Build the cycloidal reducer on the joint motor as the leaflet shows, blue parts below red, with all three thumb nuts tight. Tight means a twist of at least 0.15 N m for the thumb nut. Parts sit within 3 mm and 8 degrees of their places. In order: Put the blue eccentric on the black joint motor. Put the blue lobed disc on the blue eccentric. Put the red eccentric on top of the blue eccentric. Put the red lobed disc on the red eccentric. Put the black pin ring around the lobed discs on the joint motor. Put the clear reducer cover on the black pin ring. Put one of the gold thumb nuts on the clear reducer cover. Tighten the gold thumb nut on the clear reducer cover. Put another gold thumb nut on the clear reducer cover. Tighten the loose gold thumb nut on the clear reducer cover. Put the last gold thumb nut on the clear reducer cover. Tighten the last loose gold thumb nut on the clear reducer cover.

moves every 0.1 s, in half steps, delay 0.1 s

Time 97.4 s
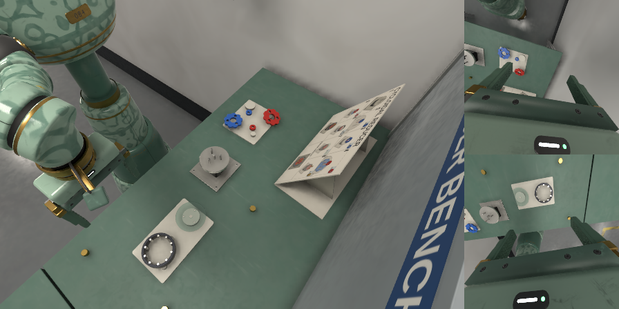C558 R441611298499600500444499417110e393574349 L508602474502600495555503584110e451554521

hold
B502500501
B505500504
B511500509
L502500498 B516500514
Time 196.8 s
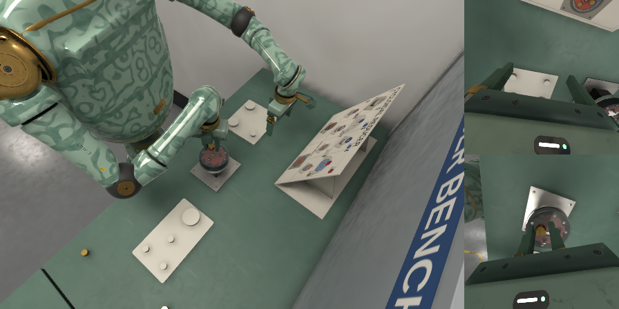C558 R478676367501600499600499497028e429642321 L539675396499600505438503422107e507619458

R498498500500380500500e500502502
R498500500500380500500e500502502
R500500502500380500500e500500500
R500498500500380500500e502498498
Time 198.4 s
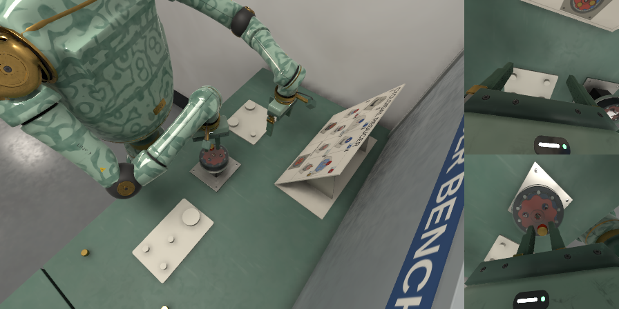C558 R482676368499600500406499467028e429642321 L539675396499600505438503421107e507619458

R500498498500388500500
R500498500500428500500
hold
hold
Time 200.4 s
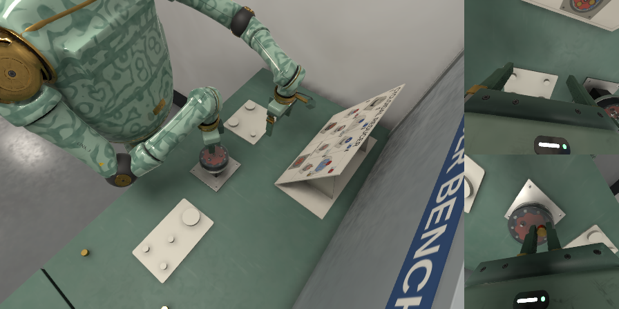C558 R480676365499600501483499598019e423648332 L538675396499600505438503422107e507620458

R506500500498610498500e500502504
R506500498498610500500e500502506
R506500498498610500500e500502506
R506500498498610498500e498500504
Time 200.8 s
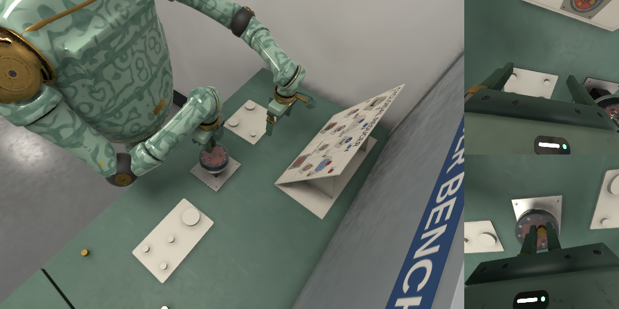C558 R479676366500600501558500581019e423648332 L538675396499600505438503421107e507620458

R504500498498610498500e500500500
R504500496498608498500e500500500
R504500496498610500500e500500500
R500500500500496500500e500500500
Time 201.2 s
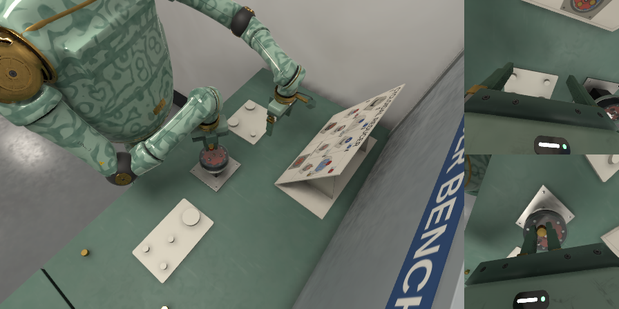C558 R478676367500600500599500516019e422648333 L538675396499600505438503421107e507620458

hold
hold
hold
hold
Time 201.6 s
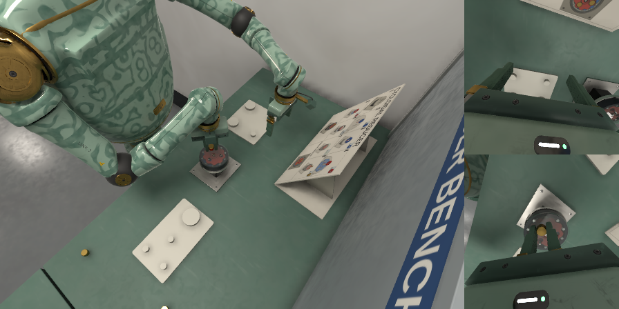C558 R478676367500600500598500517019e423648332 L538675396499600505438503422107e507620458

R500500502500538500500e498500500
R500500502500576500500e498502502
R500500502500592500500e498502502
R500500502500590500500e498502502
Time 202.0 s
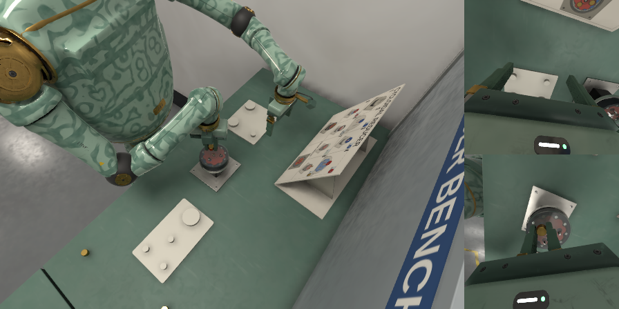C558 R478677367500600500599500483019e423648333 L538675396499600505438503421107e507619458

R498500502500580500500e500500502
R498500502500568500515e500500500
R498500502500554500508e502498496
R498498500500536500500
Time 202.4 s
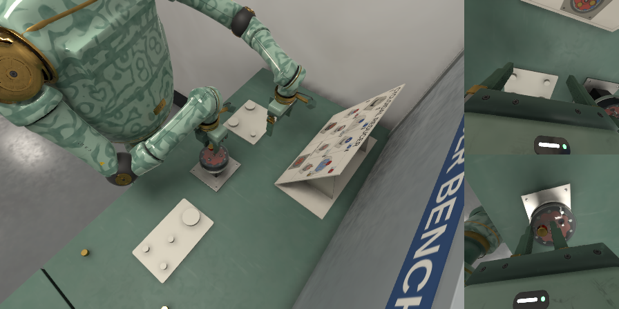C558 R478677369500600499575500434030e422648333 L539675396499600505438503421107e507620458

R500498498500480500500
R500498500500424500500
R500500500500394500500
R498500500500388500500
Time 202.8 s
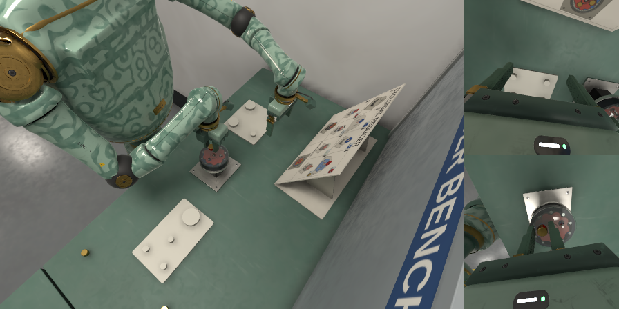C558 R478676368500600499590499456027e424647330 L539675396499600505438503421107e507620458

R498500500502388500500
R500498498502390500500e521478461
R500498500500390500500
R500500500500390500500e509490483
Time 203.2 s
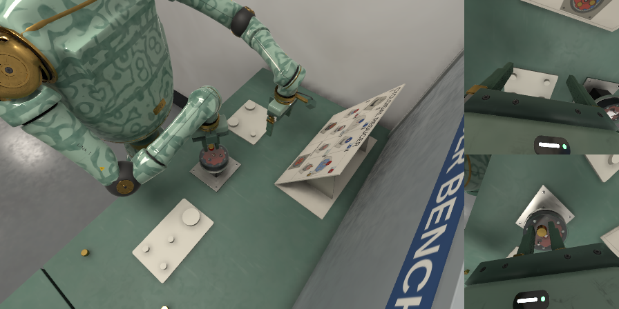C558 R478676366500600500594500535027e427644323 L539675396499600505438503422107e507619458

R498500500502390500500e498502500
R498498500502404500500e494506508
R500498500500480500500
R500500500500562500503
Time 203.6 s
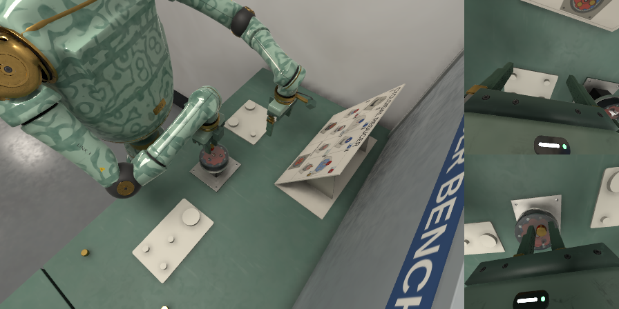C558 R479676366500600501549499587027e428643321 L539675396499600505438503422107e507620458

R500500502500606500500
R500498500498614500471
R498500500498614500500
R498500500498614500500e484514531
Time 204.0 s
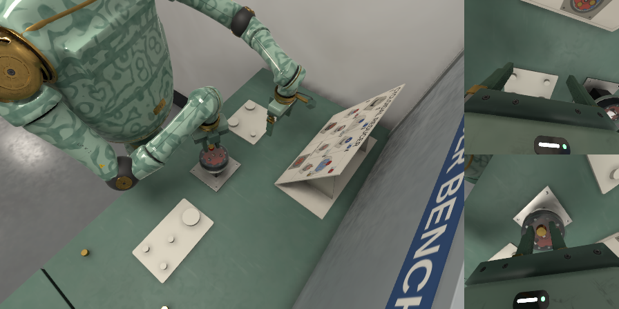C558 R478676366500600500595500531020e425646328 L538675396499600505438503422107e507619458

R500500502500614500511e493506518
R498502500500614500490e498502504
R498500500500614502470e500500502
R498500500500614502510e502500500
